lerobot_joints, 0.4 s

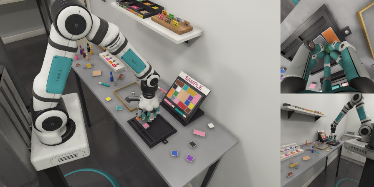R joints -7 19 125 -1 37 -8, 473 52 35, -2 -1 -100, 96 28 -2, 18, tips 0 -17 145, 18 -5 147, 8 14 145, -10 14 145, -15 -4 146. Torso joints 662. Base. Camera 198 -593 826, 25 70 -67, 94 -34 0
{"j1.pos": -7.5, "j2.pos": 18.7, "j3.pos": 125.3, "j4.pos": -0.9, "j5.pos": 36.9, "j6.pos": -8.3, "grip.pos": 11, "thumb_x.pos": 0.0, "thumb_y.pos": -17.0, "thumb_z.pos": 145.4, "index_x.pos": 17.8, "index_y.pos": -5.5, "index_z.pos": 146.6, "middle_x.pos": 8.5, "middle_y.pos": 13.9, "middle_z.pos": 144.9, "ring_x.pos": -10.2, "ring_y.pos": 13.7, "ring_z.pos": 145.4, "little_x.pos": -15.2, "little_y.pos": -4.0, "little_z.pos": 146.5, "t1.pos": 662.2, "forward.pos": 0.0, "left.pos": 0.0, "turn_left.pos": 0.0}

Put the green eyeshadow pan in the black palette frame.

{"j1.pos": -7.5, "j2.pos": 18.6, "j3.pos": 125.5, "j4.pos": -0.8, "j5.pos": 36.8, "j6.pos": -8.2, "grip.pos": 21, "thumb_x.pos": 0.0, "thumb_y.pos": -24.4, "thumb_z.pos": 146.9, "index_x.pos": 23.6, "index_y.pos": -7.2, "index_z.pos": 146.4, "middle_x.pos": 14.6, "middle_y.pos": 20.0, "middle_z.pos": 146.9, "ring_x.pos": -14.3, "ring_y.pos": 19.7, "ring_z.pos": 146.4, "little_x.pos": -24.0, "little_y.pos": -8.4, "little_z.pos": 146.1, "t1.pos": 662.1, "forward.pos": 0.0, "left.pos": 0.0, "turn_left.pos": 0.0}
